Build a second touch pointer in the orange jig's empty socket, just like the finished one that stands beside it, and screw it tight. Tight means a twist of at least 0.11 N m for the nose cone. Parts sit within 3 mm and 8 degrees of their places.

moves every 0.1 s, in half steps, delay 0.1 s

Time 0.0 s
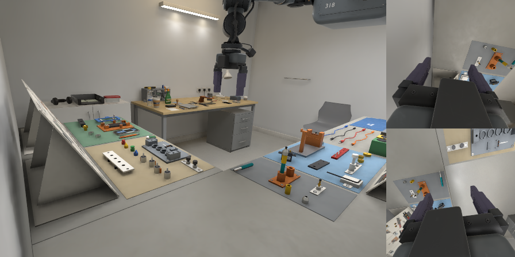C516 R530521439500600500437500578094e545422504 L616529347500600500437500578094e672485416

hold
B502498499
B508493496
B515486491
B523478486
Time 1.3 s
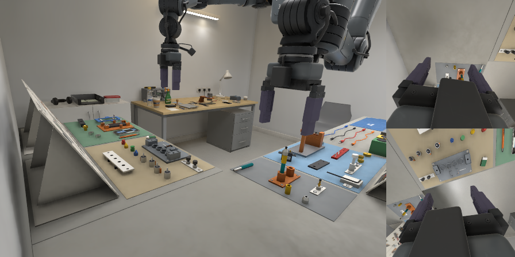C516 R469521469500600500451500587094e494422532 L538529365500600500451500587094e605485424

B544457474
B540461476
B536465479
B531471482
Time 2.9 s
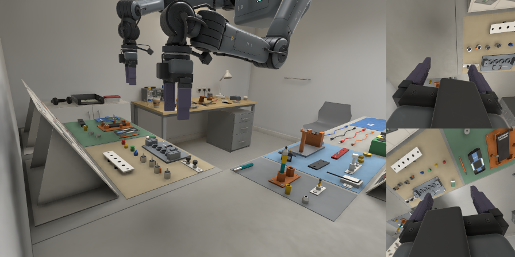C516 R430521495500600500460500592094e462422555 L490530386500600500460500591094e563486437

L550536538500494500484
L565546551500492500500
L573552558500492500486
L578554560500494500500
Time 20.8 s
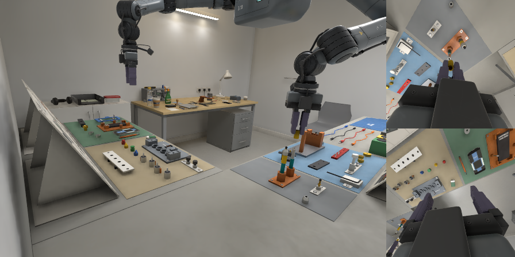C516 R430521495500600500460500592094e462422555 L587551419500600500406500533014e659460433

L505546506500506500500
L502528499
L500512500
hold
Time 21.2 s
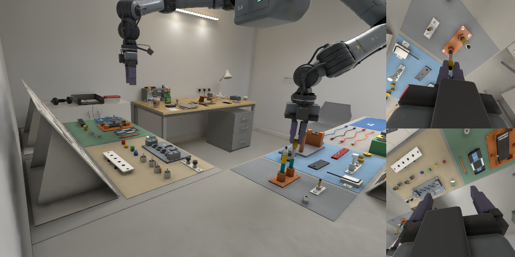C516 R430521496500600500460500592094e462422555 L588557420500600500407500536014e658461437

hold
hold
L500498500
L500498500501500502500
L500500500
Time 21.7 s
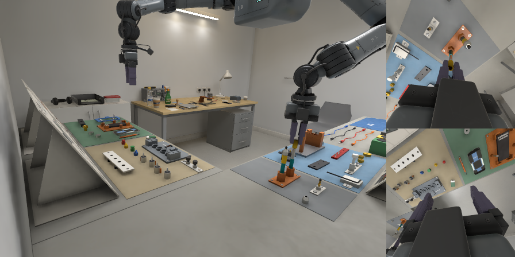C516 R430521496500600500460500592094e462422555 L588557420500600500407500535014e659461437

L500504500
L498506501
L500508500
L500512500
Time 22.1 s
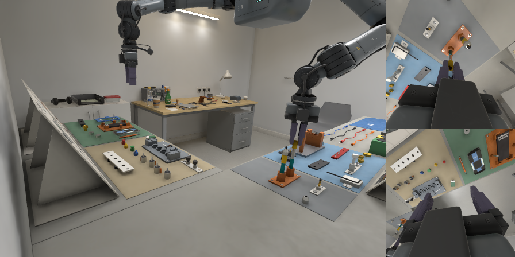C516 R430521496500600500460500592094e462422555 L588559420499600500406499535014e659461437

L500514500
L500518500
L500524500
L500528500
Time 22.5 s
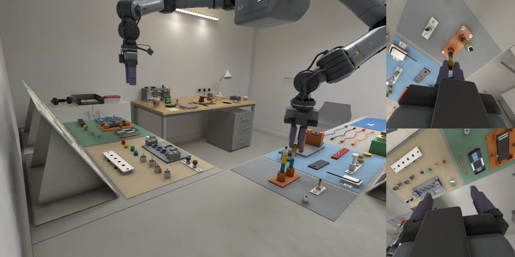C516 R430521496500600500460500592094e462422555 L588563420499600500406499535014e658463437

L501528502
L500520500
L500514500
hold
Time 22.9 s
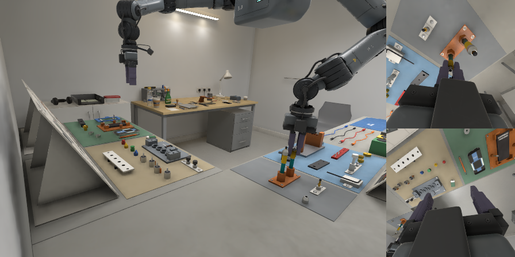C516 R430521496500600500460500592094e462422555 L588567420499600500407499535014e657464438

hold
L502504499500500500517
hold
hold
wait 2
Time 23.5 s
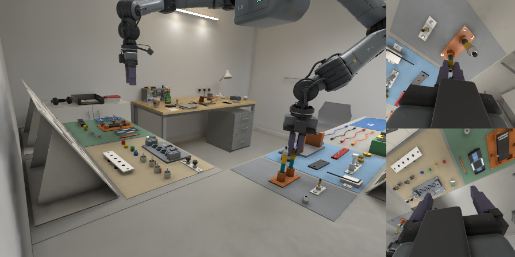C516 R430521495500600500460500592094e462422555 L588568420499600500407499535021e657464438

hold
L500498500
hold
hold
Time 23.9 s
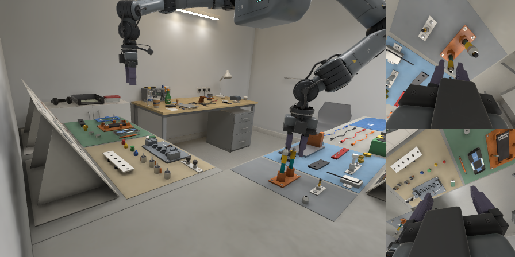C516 R430521496500600500460500592094e462422555 L588568420499600500407499535031e657464438

hold
L500482500
L500462500
L505436496500504500500
L510420488500506500500
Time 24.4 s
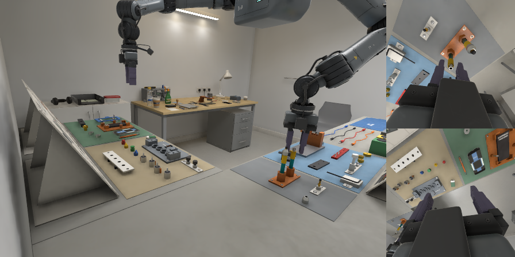C516 R430521496500600500460500592094e462422555 L588562420499600500407499536031e659461438

L517436471499510498500
L524470455501512497500
L530512438502512499500
L536544429500512500500
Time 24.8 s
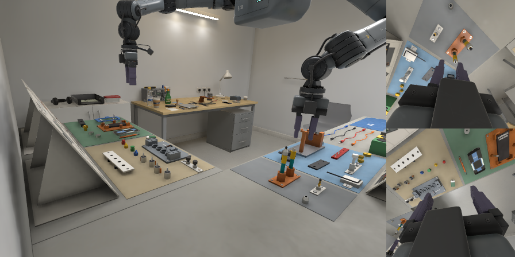C516 R430521496500600500460500592094e462422555 L592551412500600500410500543031e661456432

L537558435500512500500
L532560447500512500500
L521568465498508501500
L514570482498504501500
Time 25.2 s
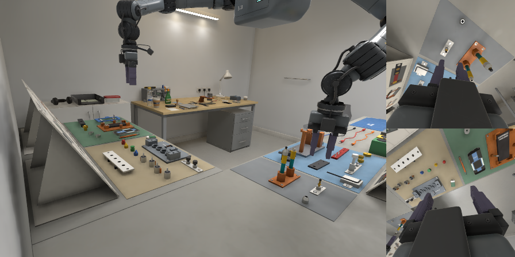C516 R430521495500600500460500592094e462422555 L599564399500600501414499551031e658458429

L507550496e487514495
L502522499
L499506498
hold
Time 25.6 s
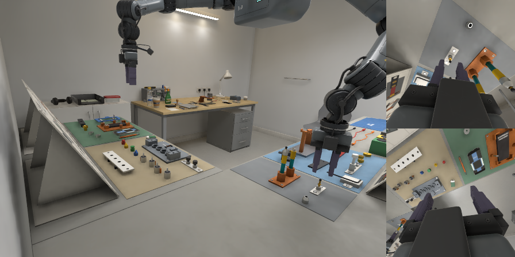C516 R430521495500600500460500592094e462422555 L601573398500600500414500552031e656460428

L500502500
hold
hold
hold
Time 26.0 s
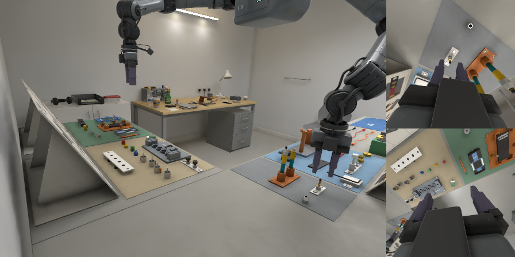C516 R430521496500600500460500592094e462422555 L601574398499600500414500552031e656460428

L500506500
L497516499
L498528501
L498536501
L500530500
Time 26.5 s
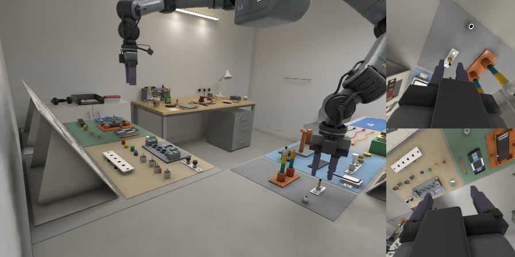C516 R430521496500600500460500592094e462422555 L600578398500600500414499552031e654463429

L501518497
L501508497
hold
L500500500
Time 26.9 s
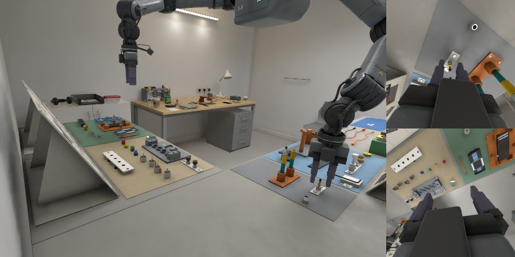C516 R430521496500600500460500592094e462422555 L600582397499600500414499552031e652465429

L500500500499500498469
hold
L500500500500500500500
hold
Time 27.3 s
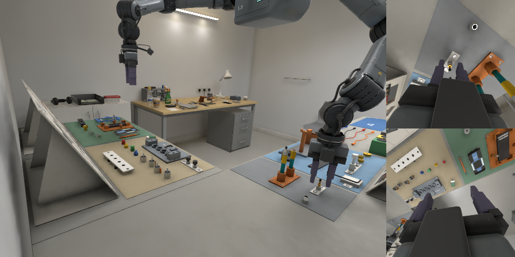C516 R430521496500600500460500592094e462422555 L600582397500600500414500552030e652465429

hold
hold
hold
hold
L500492500
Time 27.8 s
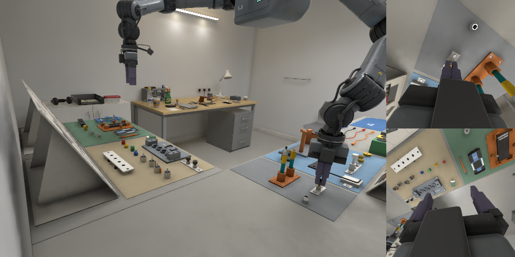C516 R430521496500600500460500592094e462422555 L601582397500600500414500552005e652465429

L500480500
L500466500
L499458498
L499464498
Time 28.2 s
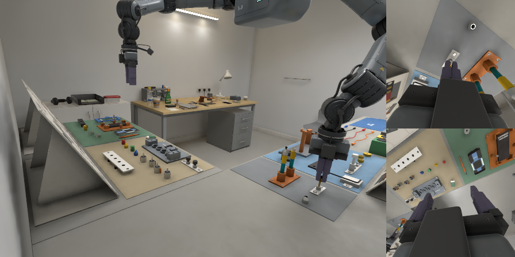C516 R430521496500600500460500592094e462422555 L600576397500600500414500552005e655462428

L500476500
L501490502
hold
L500500500
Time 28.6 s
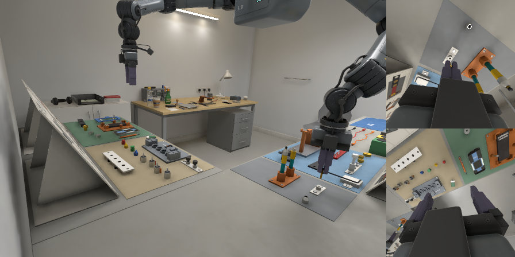C516 R430521496500600500460500592094e462422555 L601572397500600500414500552005e656460428

hold
L498496501
L495474507
L489450514
L480436532
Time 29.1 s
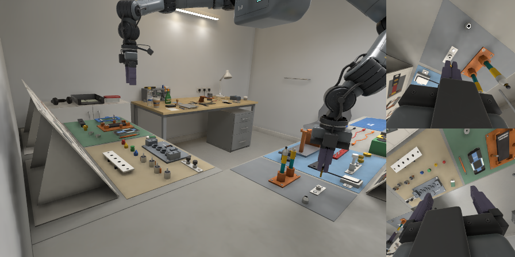C516 R430521496500600500460500592094e462422555 L600568398500600500414500552005e658458429

L470432548
L460446564
L455464571
L460480564e494514505
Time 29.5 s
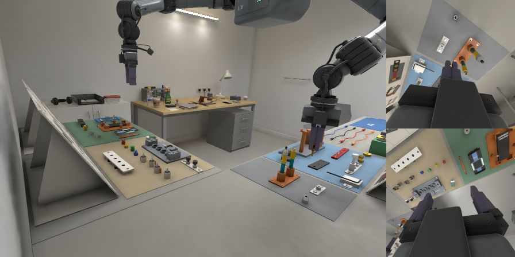C516 R430521495500600500460500592094e462422555 L593555410500600500414500552005e660458432

L472488547
L484498526
L493508512
L498510505
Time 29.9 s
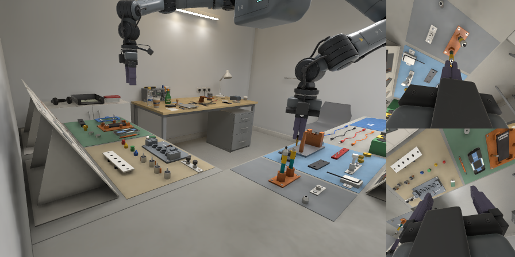C516 R430521496500600500460500592094e462422555 L587553418500600500414500552005e658460433

L498506501
hold
hold
hold
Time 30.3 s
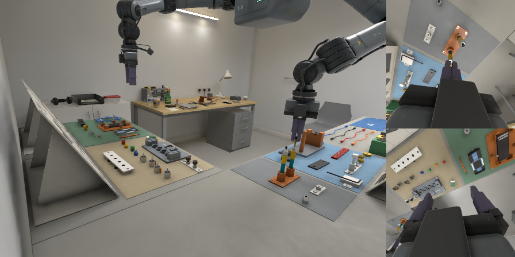C516 R430521496500600500460500592094e462422555 L587554419500600500414500552005e658460433

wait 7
L500504500
L500506500
L500508500
L500510500
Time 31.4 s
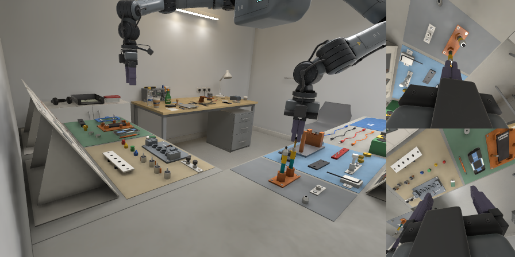C516 R430521496500600500460500592094e462422555 L587555419500600500414500552005e658460433

L500514500
L500516500
L499518498
L497516499
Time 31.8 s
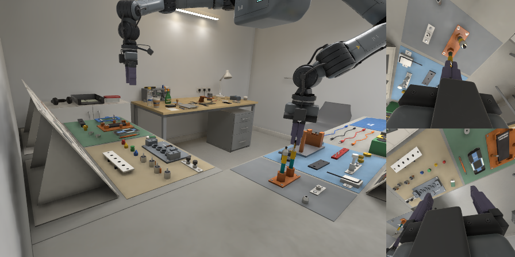C516 R430521496500600500460500592094e462422555 L587559419500600500414500552005e657461434

hold
L500502500
hold
hold
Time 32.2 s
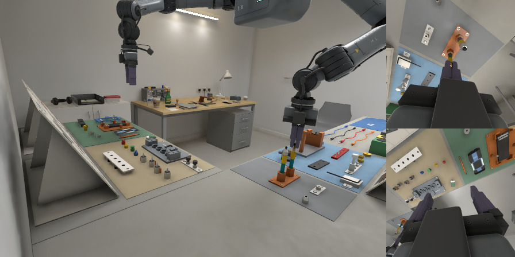C516 R430521496500600500460500592094e462422555 L587560418500600500414500552005e657462434

L501502502500500500531
hold
hold
hold
hold
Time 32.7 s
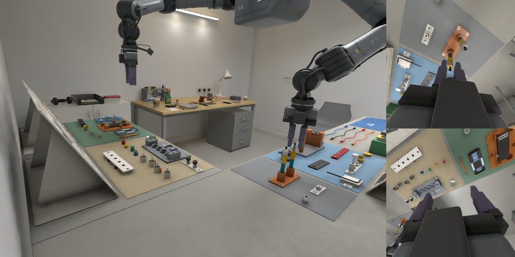C516 R430521496500600500460500592094e462422555 L587560419500600500414500552035e657462434

hold
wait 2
L498478487
L497458475
L494462452
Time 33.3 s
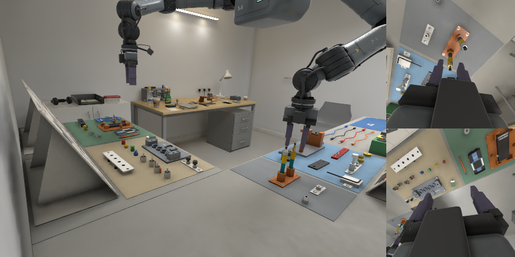C516 R430521496500600500460500592094e462422555 L586557417500600500414500552036e657461432

L491478436
L490502416
L488524403
L487542402
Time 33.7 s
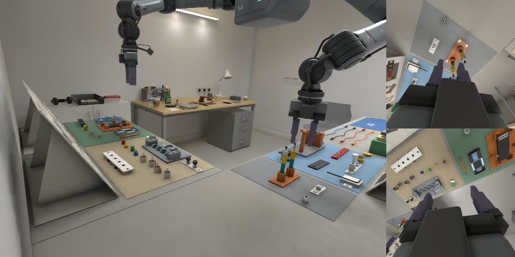C516 R430521496500600500460500592094e462422555 L585555401500600500414500552036e651463422

L486556409
L491576433500500500500
L494588456
L497580481
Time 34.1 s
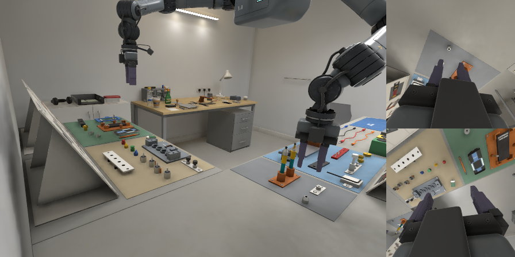C516 R430521495500600500460500592094e462422555 L582569384500600501414500552036e641468416

L499558494
L500534500
L501514502
L501506502
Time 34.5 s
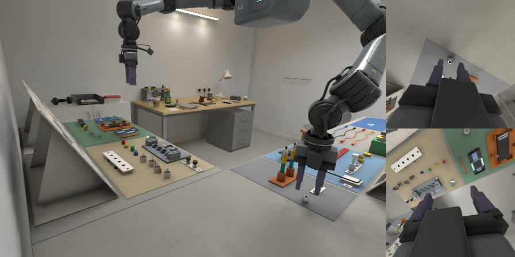C516 R430521496500600500460500592094e462422555 L582580382500600500414500552036e637471417

hold
L499500503
hold
hold
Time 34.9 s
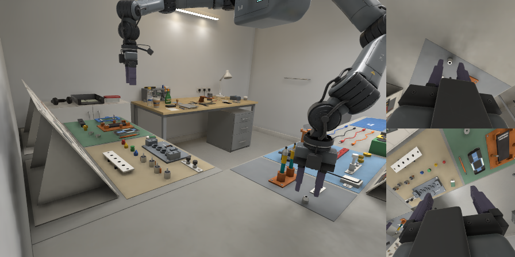C516 R430521496500600500460500592094e462422555 L582580382500600500414500552036e637471417

hold
L503508501
L503516501
L503528501
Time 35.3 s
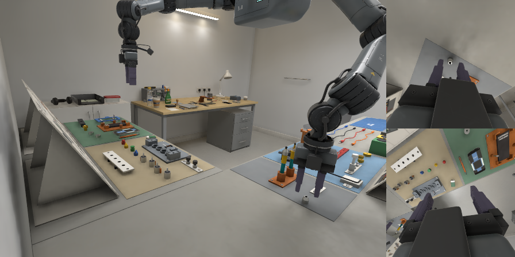C516 R430521495500600500460500592094e462422555 L582582382500600500414500552036e637472417

L502534499
L500530500
L500520500
hold
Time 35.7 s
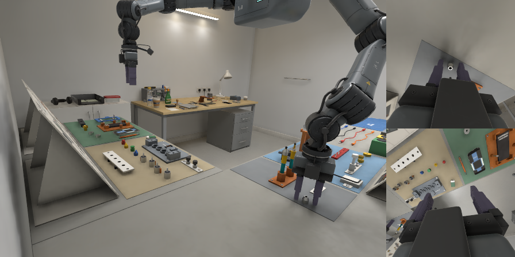C516 R430521496500600500460500592094e462422555 L582588382500600500414500552036e634474418

hold
hold
L500500500500500500464
hold
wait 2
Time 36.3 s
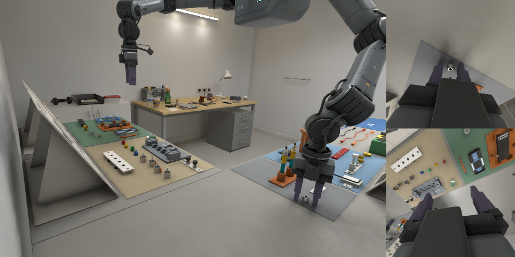C516 R430521496500600500460500592094e462422555 L583589382500600500414500552032e634474418

hold
hold
hold
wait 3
L500492500
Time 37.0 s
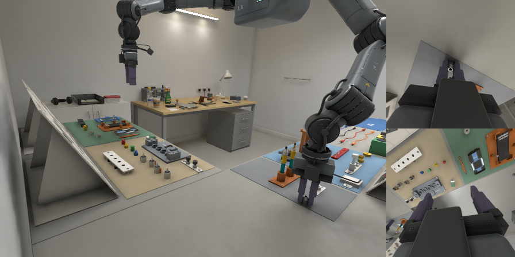C516 R430521496500600500460500592094e462422555 L583589383500600500414500552016e634474418

L500480500
L502466499
L499456498
L500462500
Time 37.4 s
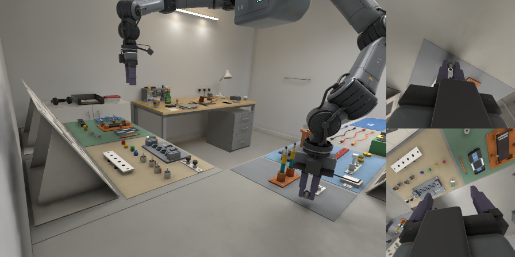C516 R430521496500600500460500592094e462422555 L583582383500600500414500552016e637472417

L500476500
hold
hold
hold
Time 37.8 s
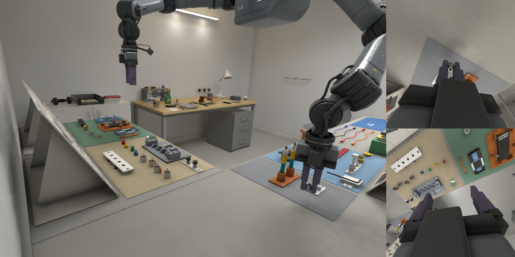C516 R430521496500600500460500592094e462422555 L583579382500600500414500552016e639471417

L500470509500488500500
L500442522500472500500
L506430544500448500500e536494540
L507428564500426500500
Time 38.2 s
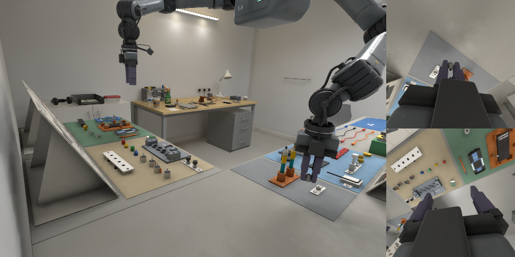C516 R430521495500600500460500592094e462422555 L583568387500600500405500532016e644470422

L511436581502414499500
L512450592502408499500
L514456596501406497500
L513460590502408499500
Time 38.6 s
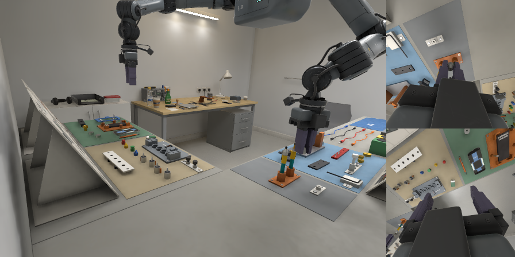C516 R430521496500600500460500592094e462422555 L585556406500600500406500466016e649473443

L509474564500424500500
L505488542500444500500e488514571
L503492530500452500500e455534598
L504502527500456500500e442532604
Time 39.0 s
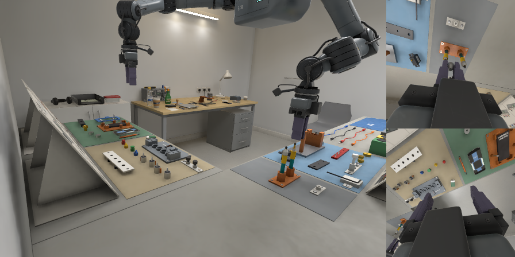C516 R431521495500600500460500592094e462422555 L587551417499600500433499426016e645477462

L503518523501464497500e464514571
L503522510499476498500e487500537
L501514502e500496518
L503506501500498500500e503496505
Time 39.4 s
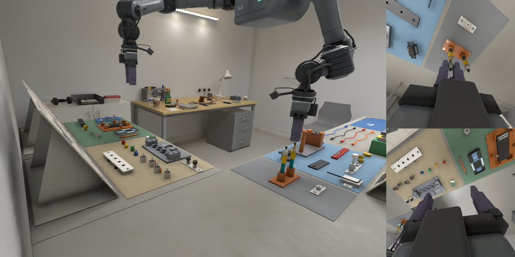C516 R430521496500600500460500592094e462422555 L587555420500600500448500415016e641479473

hold
hold
L500502500
hold
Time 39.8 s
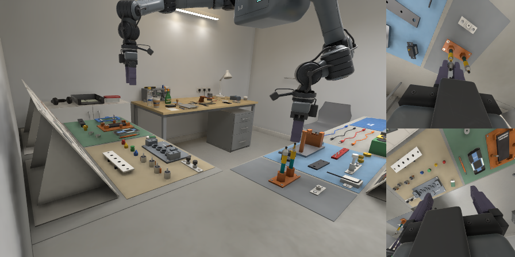C516 R430521496500600500460500592094e462422555 L587555420500600500448500415016e641478473

hold
hold
L500502500e497500508
L502506499e494500514
L501508497e495502516
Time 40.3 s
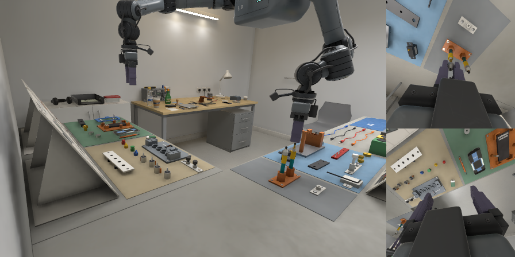C516 R430521495500600500460500592094e462421555 L588556420500600500448500415016e640478474

L501510497e494502514
L500510500e495500513
L500512500e499500512
L500518500e504498509
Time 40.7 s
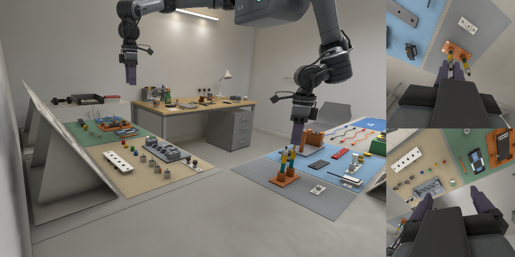C516 R430521496500600500460500592094e462422555 L588558420500600500448500415016e639478476

L500522500e507496505
L500520500e509494500
L500516500498500501500e512494496
L500508500e508494498
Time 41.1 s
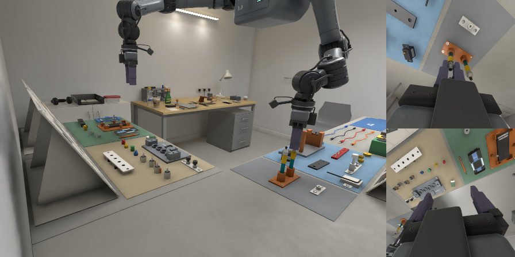C516 R430521496500600500460500592094e462422555 L588563420500600500448500415016e640478477

Le504496498
hold
hold
L500504500500528500500
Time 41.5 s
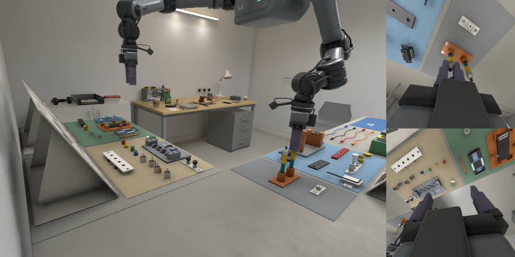C516 R430521495500600500460500592094e462422555 L588563420500600500448500415016e641477477

L498504501500560500500
L500504500500586500500e552476421
L500504500500604500500
L500504500500612500500
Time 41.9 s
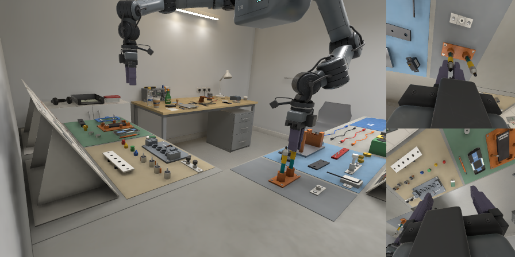C516 R430521496500600500460500592094e462422555 L587563420500600500414500450016e651473462

L501504502500614500500e540458391
L501504502500614500500
L503504501500614500500
L503504501502614499500
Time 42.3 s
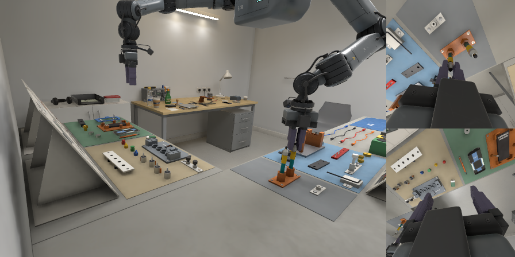C516 R430521495500600500460500592094e462422555 L587563420500600499405500532016e658463439

L502504499502614499500
L503504501500614500500
L503504501500614500500
L502504499499614498500
